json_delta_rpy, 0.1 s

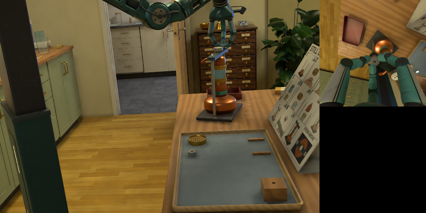R 649 -50 261, 0 0 -100, -72 -69 0, 19, tips 0 -15 152, 20 12 152, -14 8 152. Base. Camera -284 -1184 484, 46 83 -30, 86 -50 -9

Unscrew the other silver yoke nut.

{"arm": {"position": {"x": 0.6, "y": -0.1, "z": 0.0}, "rotation": {"roll": -0.1, "pitch": 0.1, "yaw": 7.4}, "grip": 0.03}}
